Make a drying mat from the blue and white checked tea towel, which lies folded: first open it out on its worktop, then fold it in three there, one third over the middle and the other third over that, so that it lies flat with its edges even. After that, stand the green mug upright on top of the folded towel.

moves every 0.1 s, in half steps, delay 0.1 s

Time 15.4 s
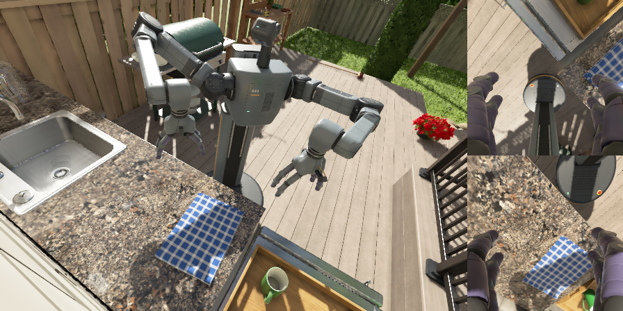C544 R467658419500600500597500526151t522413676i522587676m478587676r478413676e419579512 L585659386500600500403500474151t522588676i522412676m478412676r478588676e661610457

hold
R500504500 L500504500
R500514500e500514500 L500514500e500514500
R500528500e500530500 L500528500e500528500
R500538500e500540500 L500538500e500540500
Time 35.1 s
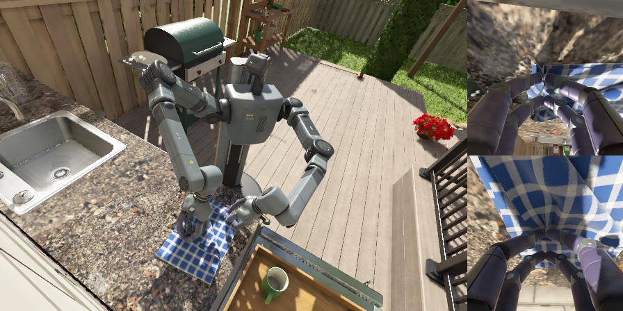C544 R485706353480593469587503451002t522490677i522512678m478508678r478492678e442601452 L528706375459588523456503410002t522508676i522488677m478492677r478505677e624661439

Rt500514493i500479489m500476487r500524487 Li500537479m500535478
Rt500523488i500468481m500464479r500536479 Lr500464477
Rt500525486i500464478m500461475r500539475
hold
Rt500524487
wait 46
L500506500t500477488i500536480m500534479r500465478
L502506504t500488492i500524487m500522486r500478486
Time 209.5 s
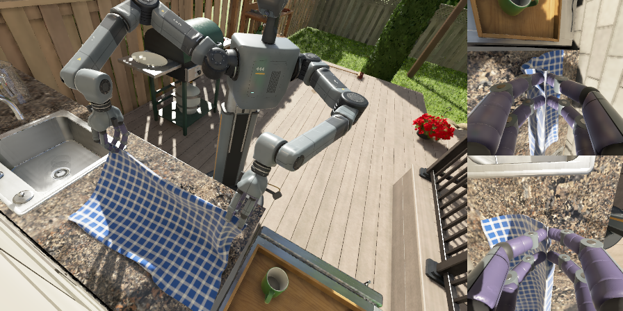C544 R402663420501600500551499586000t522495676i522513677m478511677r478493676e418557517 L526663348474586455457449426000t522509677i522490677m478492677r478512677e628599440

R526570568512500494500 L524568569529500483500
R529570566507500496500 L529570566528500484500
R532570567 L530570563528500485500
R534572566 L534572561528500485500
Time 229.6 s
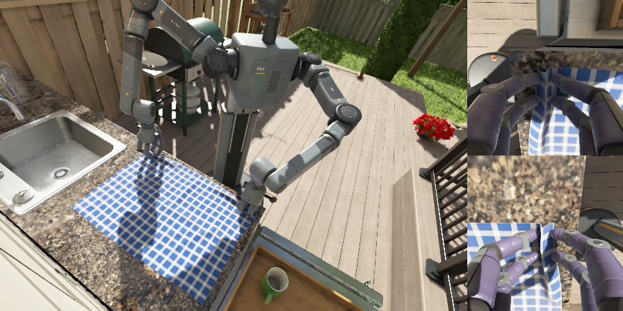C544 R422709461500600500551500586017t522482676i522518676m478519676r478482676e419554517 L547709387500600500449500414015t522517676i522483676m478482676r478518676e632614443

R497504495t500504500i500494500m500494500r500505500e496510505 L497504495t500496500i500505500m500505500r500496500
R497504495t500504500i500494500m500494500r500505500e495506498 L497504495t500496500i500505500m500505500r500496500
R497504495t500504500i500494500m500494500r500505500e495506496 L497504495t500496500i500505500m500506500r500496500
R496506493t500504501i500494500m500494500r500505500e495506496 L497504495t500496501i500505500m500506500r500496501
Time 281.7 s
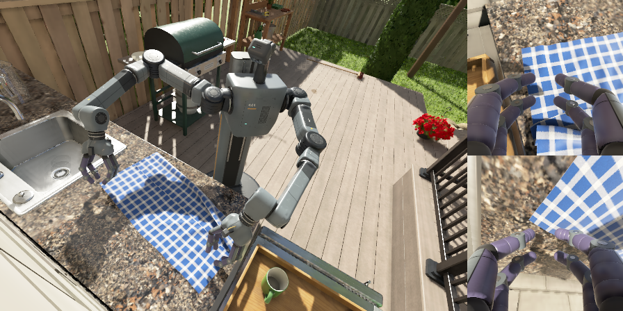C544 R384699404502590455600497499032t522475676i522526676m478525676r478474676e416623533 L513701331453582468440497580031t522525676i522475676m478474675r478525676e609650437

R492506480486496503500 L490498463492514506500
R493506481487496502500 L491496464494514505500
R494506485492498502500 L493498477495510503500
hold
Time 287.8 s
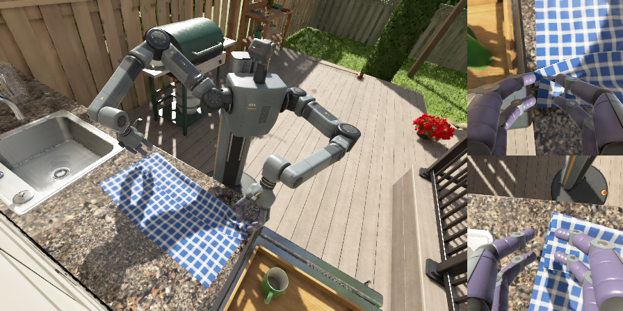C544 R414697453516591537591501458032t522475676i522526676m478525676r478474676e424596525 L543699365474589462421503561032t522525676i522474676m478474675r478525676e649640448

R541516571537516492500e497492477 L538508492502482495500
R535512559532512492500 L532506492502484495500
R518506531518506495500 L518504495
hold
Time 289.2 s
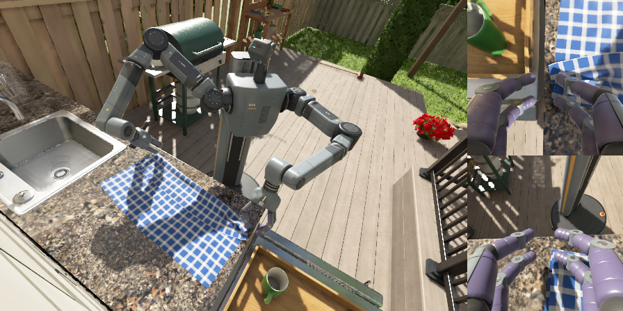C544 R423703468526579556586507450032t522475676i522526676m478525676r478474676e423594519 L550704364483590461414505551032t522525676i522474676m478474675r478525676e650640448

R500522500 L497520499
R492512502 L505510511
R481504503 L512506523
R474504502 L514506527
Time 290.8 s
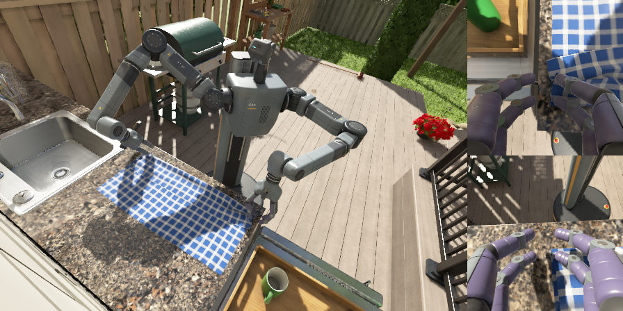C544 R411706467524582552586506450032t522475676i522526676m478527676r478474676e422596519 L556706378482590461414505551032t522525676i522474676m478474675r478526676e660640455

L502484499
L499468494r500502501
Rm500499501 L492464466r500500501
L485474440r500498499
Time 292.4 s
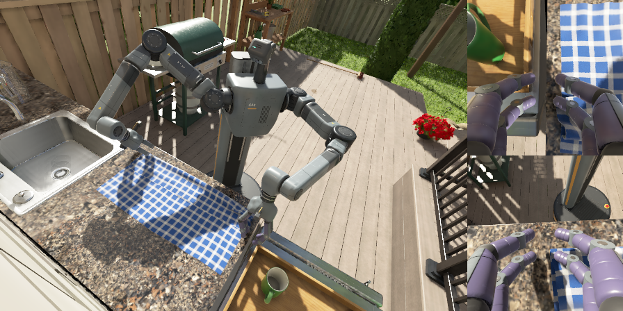C544 R411706467524582552586506450032t522475676i522526676m478525676r478474676e422596519 L547707355482591461414505551032t522525676i522474676m478474675r478525675e644642445

L482498482
L484494486r500502501
Rm500501500 L491476491
L495462496
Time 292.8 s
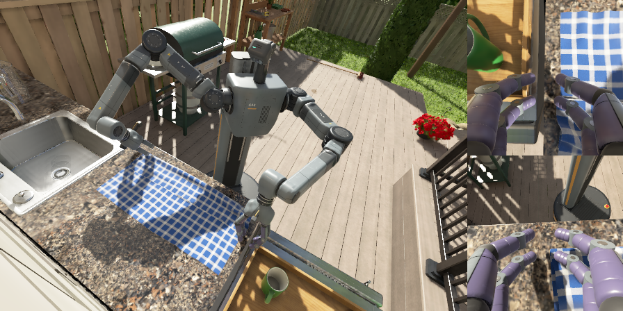C544 R411706467524582552586506450032t522475676i522526676m478525676r478474676e422596519 L544706352482591461414505551032t522525676i522474676m478474675r478526676e639643443

L499472498r500500499
hold
hold
hold
Rm500501501
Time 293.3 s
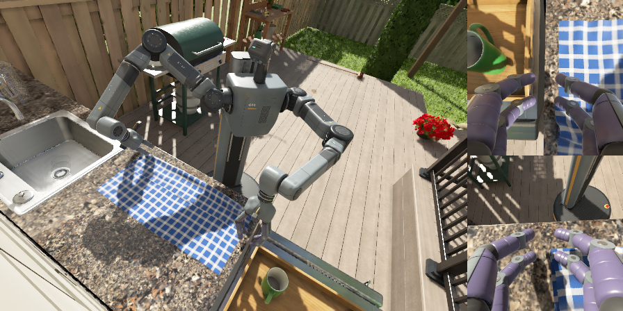C544 R411706467524582552586506450032t522475676i522526676m478525675r478474676e422596519 L544701351482590461414505551032t522525676i522474676m478474675r478526675e638640443

R500500500t500496500i500504500m500505501r500496500 L498498501500502500500t500505500i500495500m500495500r500504500
R502484499t500487500i500512500m500515501r500487500 L494494510502514495500t500513500i500487500m500487500r500513500
R504468495500494500500t500480500i500520500m500527500r500480500 L491492518503528489500t500520500i500480500m500480500r500520500
R517468485493482499500t500480500i500520500m500523500r500480500 L488492524503538489500t500519500i500480500m500480500r500520500
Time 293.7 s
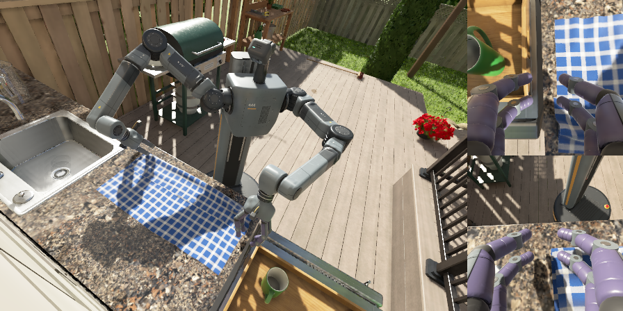C544 R411702467523582552587506451056t522462676i522537676m478540676r478463676e424594520 L542700353482592464420508560057t522539676i522463676m478462676r478538676e638640443

R530480471487470496500i500514500m500512500e503504514 L486496530503540489500
R538490465486460494500m500503500r500493500e497512513 L483498533505542488500
R541494461483456493500m500499500e496512509 L481500532505542488500
R539496458481456494500e496512509 L481500532504542487500
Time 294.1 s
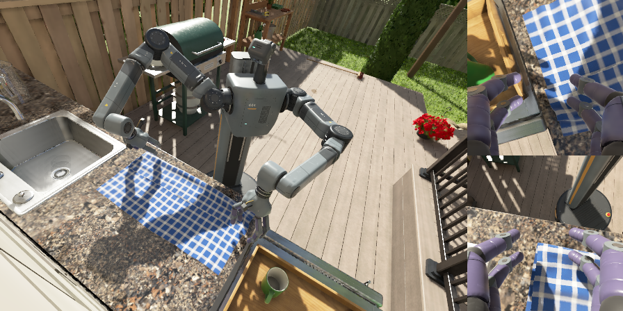C544 R418700461513586548596500473081t522449676i522550676m478552676r478450676e424595522 L539699360480594472441511580081t522550676i522450676m478450676r478550676e637640442

R540496459481456494500e493514508 L482500534504542487500
R542496460480456492500 L484500535505540488500
R541496461480456492500 L483500533505540488500
R541496461483456493500 L482500534504542487500
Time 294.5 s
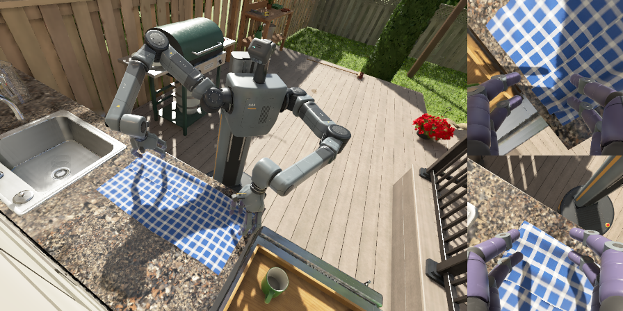C544 R426699451503592538599493508082t522449676i522550676m478551676r478450676e423598524 L535699367482596481470513595082t522550676i522450676m478449676r478550676e634639441

R540498459483456493500 L483500533504540487500
R542502460480456492500 L482502532505538488500
R543504462480456492500e490526507 L483504529505538488500
R544504464481456494500e488528504 L485504528505538488500
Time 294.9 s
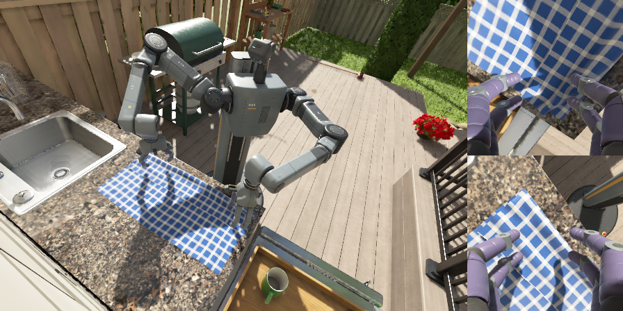C544 R436699440497597523588492547082t522449676i522550676m478551676r478450676e420603525 L531700376487599490506511599082t522550676i522450676m478449676r478550676e629638440

R543506462481456494500e487526500 L484506526505538488500
R545508461480456492500e488524499 L483506524505536488500
R543508462480456492500e488524499 L484506526503536489500
R543508462481456494500e487524497 L485504528503536489500
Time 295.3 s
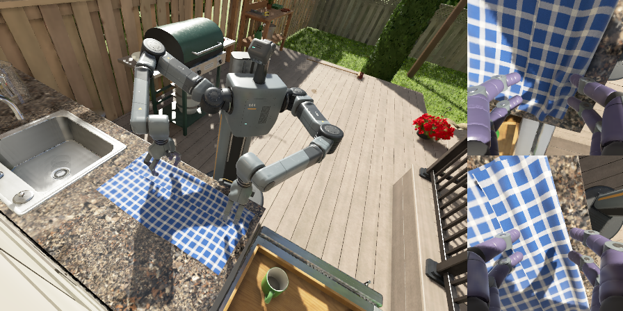C544 R445701432496599509570496572082t522449676i522550676m478551676r478450676e418607524 L528701381493600496532506595082t522550676i522450676m478449676r478550676e624638439

R541506466481460494500e491522496 L486504525503534489500
R525504478488476495500 L492504515503522492500
R508500494
hold
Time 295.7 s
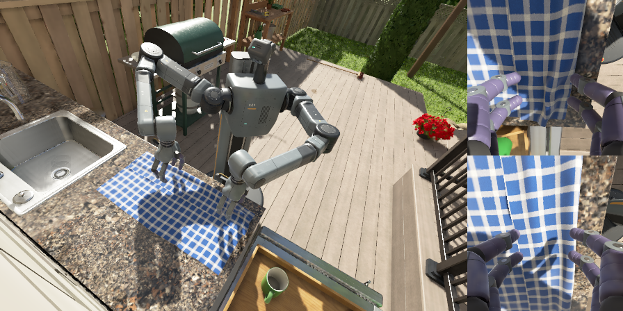C544 R452702426499600499550502586082t522449676i522550676m478551676r478450676e415612523 L526702385499600498551502586082t522550676i522450676m478449676r478550676e619637438

R501498502500500500500
hold
R500502500 L500502500
R500516500 L499514498
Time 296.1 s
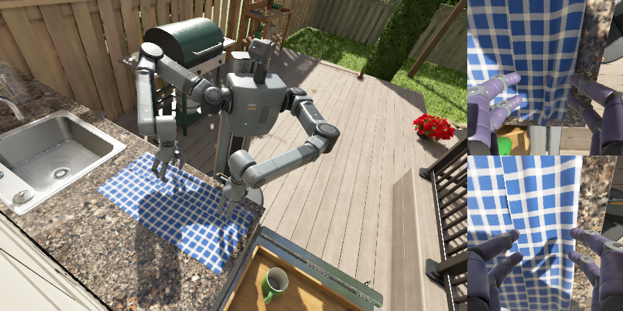C544 R452702426499600499550502586082t522449676i522550676m478551676r478450676e416612523 L526702385499600499550502586082t522550676i522450676m478449676r478550676e619637438

R500528500 L499526498
R500528500 L499528498498500501500
R500522500 L499522498
R500516500 L500516500
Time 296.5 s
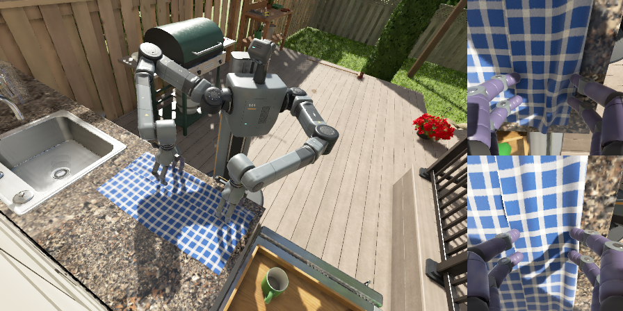C544 R452707426499600499550501586082t522449676i522550676m478551676r478450676e415612522 L526707385499600498550502586082t522550676i522450676m478449676r478550676e619639438

R501512502 L500512500
hold
Rm500501500
hold
Rm500502500 Lr500500501
R500502500
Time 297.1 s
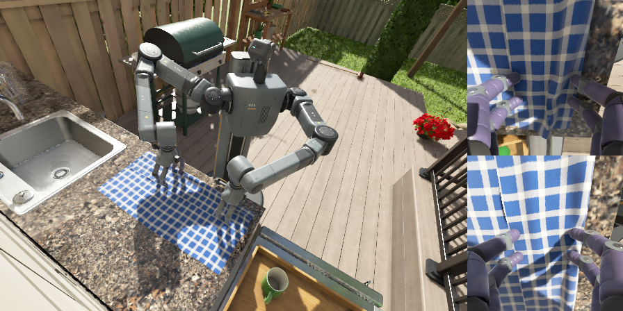C544 R452709426499600499550501586082t522449676i522550676m478549676r478449676e415612521 L526709385499600498550502586082t522550676i522450676m478449676r478550676e619640438

R500504500500500500500 L500504500500500500500
Rt500499500i500502500m500504500r500498500 L500506500502500499500t500503500i500497500m500497500r500503500
R499504498m500505500 L499506498r500504500
R498504496t500497500i500504500m500507500r500497500 L497504495t500504500i500496500m500497500r500506500
R498504496i500504500m500507500r500496500 L497504495t500504500i500495500m500496501r500508501
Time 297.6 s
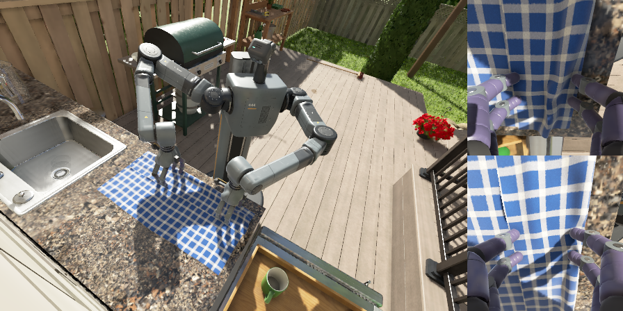C544 R452709426500600499550501586085t522448676i522552676m478551675r478449676e415612520 L525709384500600499550501586086t522553676i522448676m478447676r478552676e617640438

R498504496t500497500i500505500m500508501r500494500 L497504495i500494500m500496501r500507501
R498504496i500505500r500493500 L497504495t500504500i500492500m500494500r500509500
R498504496t500497500i500506500m500509501r500492500 L497504495t500504500i500492500m500494500r500509500
R498504496m500508500 L497504495t500505500i500495500m500492500r500511500
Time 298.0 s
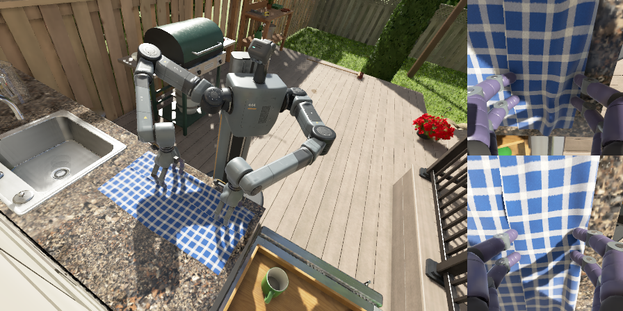C544 R451709425500600499550501586093t522445676i522557676m478555676r478445676e414612519 L525709383500600499550501586099t522558676i522440676m478442676r478559676e616640437

L497504495t500503500i500497500m500493500
Ri500500499r500499500 Lm500495499r500507499
R500500500i500499500r500502500 L500502500
R500490500 L501492502m500500499
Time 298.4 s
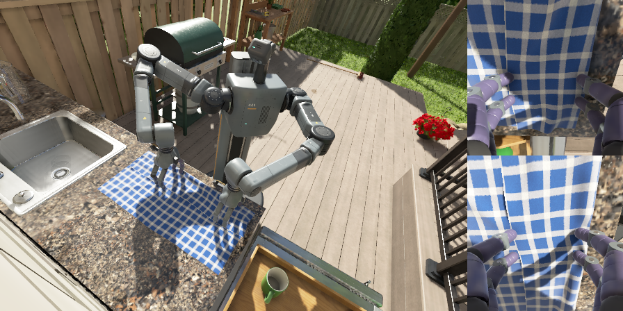C544 R451709424500600499551500586096t522444676i522559676m478560676r478440676e414612519 L524709382500600499550501586104t522561676i522438676m478436676r478565676e615640437

R500478500t500502500i500496500m500497500r500503500 L501480502m500502500r500501500
R501468502t500507500i500490500m500488500r500509500e502504513 L501466502i500501500m500503501r500496501
R501464502500500500500t500511500i500484500m500481500r500515500 L501462502r500495501
R500476500t500497500i500502500m500501500r500498500 L500476500r500495500
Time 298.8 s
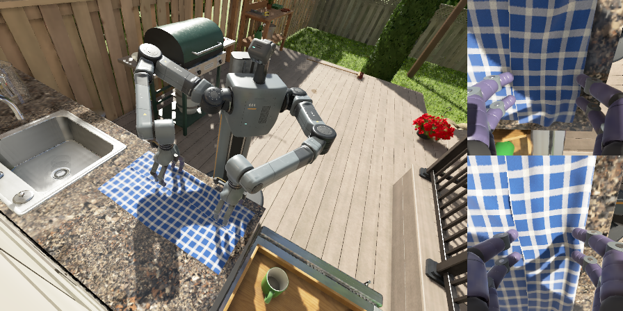C544 R451703425500600499550501586079t522450676i522549676m478550676r478450676e415612522 L524703383499600499550501586104t522561676i522438676m478438676r478564676e616637438

Ri500508500m500507500 Lm500501500r500497500
hold
R500500500m500503500
R496498500500502500500t500504500i500495500m500496500r500504500 L501498497499498503500t500497500i500504500m500503500r500496500
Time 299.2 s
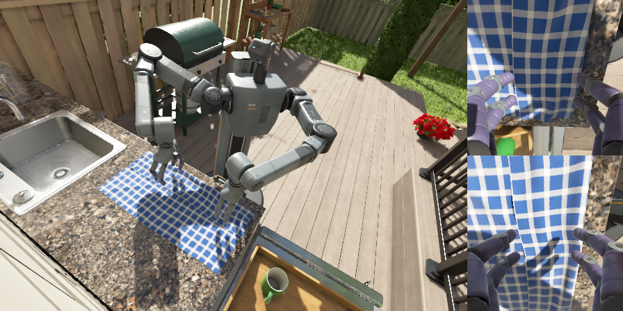C544 R451702424500600499550501586093t522444676i522556676m478557676r478444676e415612522 L524702382499600499550501586104t522561676i522438676m478439676r478562676e616637438

R473494491494512496500t500512500i500488500m500488500r500512500 L497494477500488509500t500489500i500512500m500511500r500488500
R447490480489522492500i500488500r500512500 L491490453501478515500i500512500m500512500r500488500
R434488476486526491500t500511500i500488500m500488500r500512500 L489488443501472520500t500492500i500512500m500511500r500488500
R433488474486528491500t500512500i500488500m500488500r500512500e508512529 L487488444501472520500t500496500i500512500m500512500r500488500
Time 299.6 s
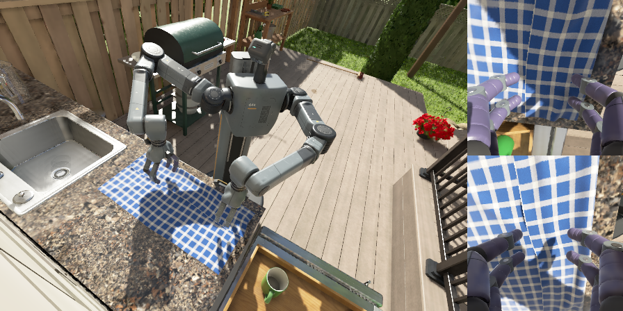C544 R441700421503600492562504578068t522456676i522544676m478545676r478456676e417612527 L522700374490599499537505593080t522550676i522451676m478450676r478549676e615639437

R435488475485528492500t500512500i500488500m500488500r500512500 L489488443499472521500t500496500i500512500m500512500r500488500
R436488477485526492500t500513500i500488500m500488500r500512500 L490488442499472521500t500489500i500512500m500512500r500488500
R436486477485526492500t500506500i500489500m500489500r500511500 L490488442499472521500t500488500i500512500m500512500r500488500
R435488475485528492500t500506500i500495500m500494500r500506500 L490490445498472519500t500488500i500512500m500512500r500488500
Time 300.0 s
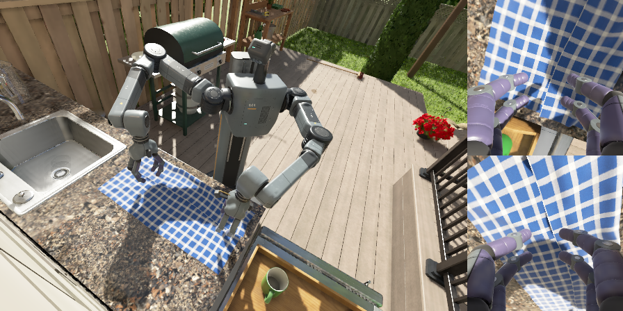C544 R427697414507598480577507563038t522471676i522529676m478530676r478471676e418615532 L519697361475597496515508599055t522540676i522466676m478465676r478534676e611642437

R436494477486528491500t500502499m500498499r500502499e500516509 L488492446498472519500t500488500i500505500m500506500r500495500
R437496478487526493500t500507498i500493498m500493498r500507498e498520510 L488494446498474519500t500489500i500505500m500506500r500495500
R440502479487524493500t500501500i500498500m500498500r500501500 L489502447498474519500t500495499i500509498m500510498r500491498
R443506477487524493500 L490506451498474519500t500497500i500503500m500502500r500497500
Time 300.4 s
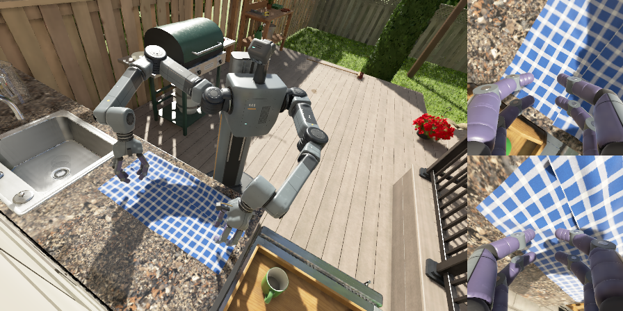C544 R413697409509595469589506545028t522477675i522524675m478524675r478476675e418619534 L516696348464593490493508599033t522527676i522475676m478475676r478525676e607644437

R446508478487524493500r500498501 L490510451498476517500t500499500
R444510479487524493500 L490510451499476516500
R444510479486524494500e495520498 L489510452500476518500m500499500
R444510479487524496500e495522503 L489510452498476517500i500499500r500501500
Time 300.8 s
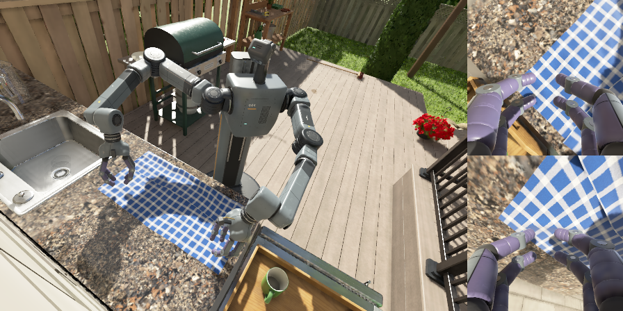C544 R402698404508592461595504530031t522475676i522525676m478525676r478474676e417621533 L514698339456588484476506597031t522526676i522475676m478475676r478525676e603647437

R444510479488524495500 L489510452498476517500
R446508478487524493500 L489510452500474518500
R446510478487524493500 L488510450500474518500
R450508481488522495500 L490508454498478514500
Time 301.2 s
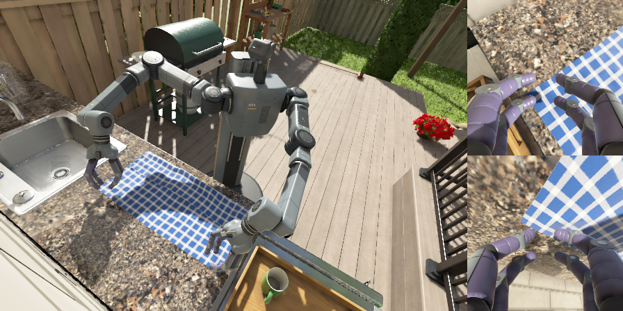C544 R388701398504587450600500509031t522475676i522525676m478525676r478474676e415625532 L511700326448581474456500590032t522526676i522475676m478475676r478525676e593650438

R468504490492514497500 L493504472497486508500
L498502492
R503498501
L504500498498500501500
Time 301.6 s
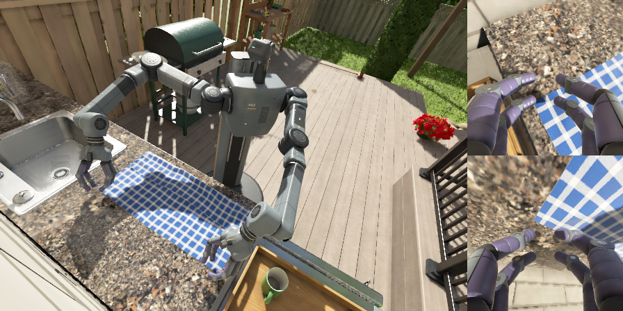C544 R383701397502585447600499503031t522475676i522525676m478525676r478474676e414626531 L510701323446579470450499587032t522526676i522474676m478475676r478525676e589650439

hold
L498500501
hold
hold
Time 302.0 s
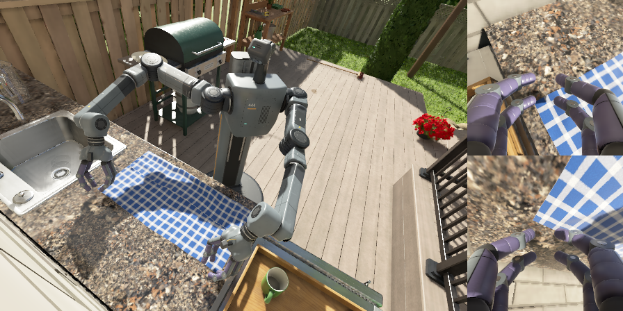C544 R384701397502585447600499503031t522475676i522525676m478525676r478474676e414626531 L510701322446579470450499587032t522526676i522474676m478475676r478525676e590650439

hold
hold
R502516499 L501514502
R503530496 L504528503
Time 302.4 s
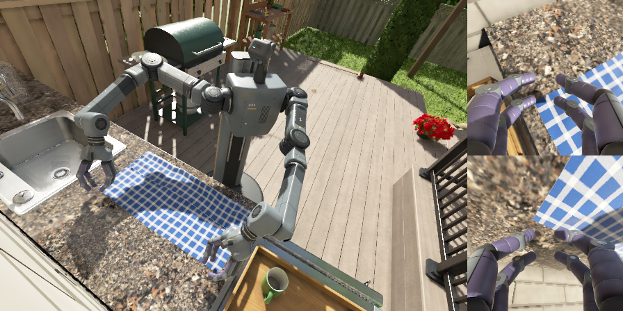C544 R384702397502585447600500503031t522475676i522525676m478525676r478474676e414626531 L510701322446579470450499587032t522526676i522474676m478475676r478525676e590650439

R503528496e496512497 L503528501
R502518499 L500518500
R500508500 L501510502
L501506502
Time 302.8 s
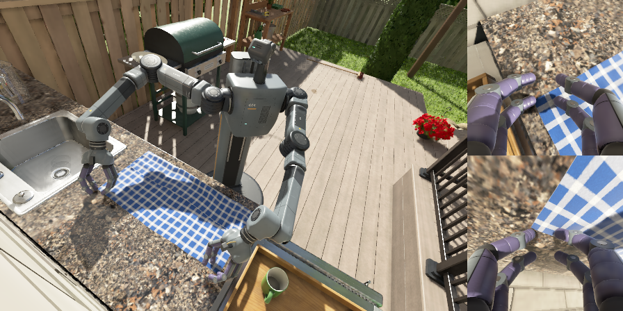C544 R384706396502585447600500503031t522475676i522525676m478525676r478474676e414628530 L511706323446578469450500587032t522526676i522474676m478474676r478525676e591653439

Rt500499500i500501500
hold
Rt500504500i500497500m500496500r500504500 Lt500496500i500504500m500504500r500496500
R503506501i500496500m500495500r500505500 L498506501t500495500i500505500
R505506502t500504500m500495500r500505500 L497506504t500495500i500505500m500505500r500495500
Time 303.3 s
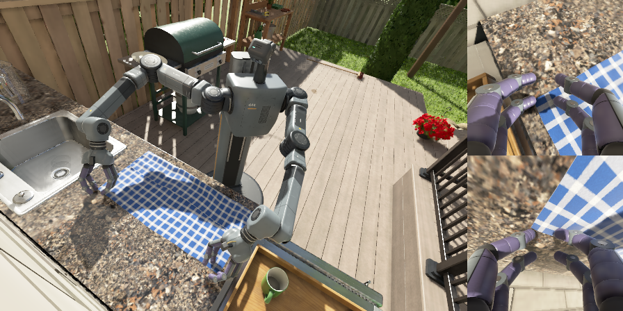C544 R384706396502585447600500503029t522476676i522524676m478524676r478476676e414628530 L511706323446578469450500587028t522523676i522476676m478475676r478524676e591653439

R507506501t500505500i500496500m500495500r500505500 L496506506t500495500i500505500m500505500r500495500
R506506499i500496500m500495500r500505500 L496506506t500495500i500505500m500505500r500496500
R506506499t501505500i500496501m500495500r500505500 L496506506t500495500i500505500m500505500r500495500
R506506499t501505500i500496501m500495500r500505500 L496506505t500495500i500505500m500505500r500495500
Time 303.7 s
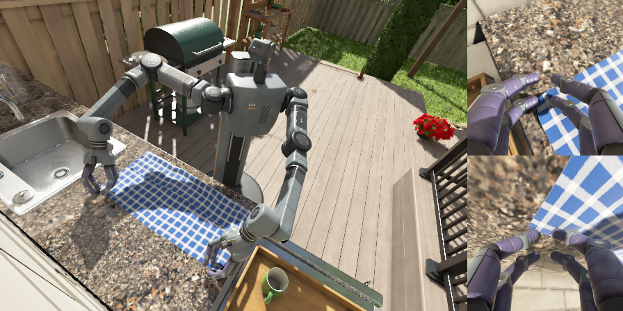C544 R386706396502585447600500503018t522481676i522519676m478517676r478483676e414627531 L510706324446578469450500587014t522516676i522483676m478479676r478518676e594653439

R506506499t501505500i500496500m500495500r500505500 L496506505t500495500i500505500m500505500r500495500
R506506499t500505500i500495500m500495500r500505500 L496506506t500495500i500505500m500505500r500495500
R508506498t500505500i500495500m500495500r500505500 L496506506t500495500i500505500m500505500r500495500
R511506499t500506500i500495500m500495500r500505500 L496506506t500495500i500505500m500506500r500495500
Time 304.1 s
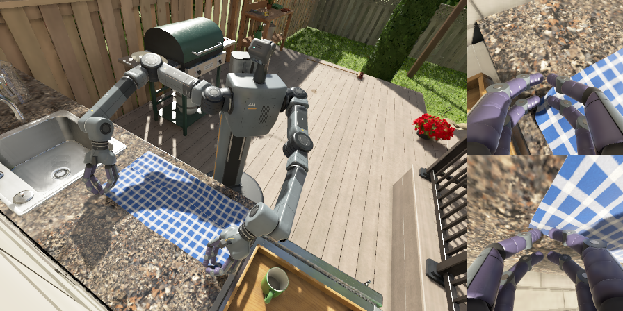C544 R386706396502585447600500503009t522486676i522514676m478511676r478488676e414627531 L510706325446578469450500587003t522510676i522488676m478482676r478513676e595654438

R509506500t500506500i500495500m500495500r500505500 L496506506t500495500i500505500m500506500r500495500
R507506501t501506500i500496501m500495500r500506500 L494506505t500495500i500506500m500506500r500495500
R504506500t501506499i500495500m500494499r500506499 Lt500494499i500507499m500506499r500495500
Rt501506499i500495500m500493499r500507499 Lt500495499i500508499m500506500r500495500
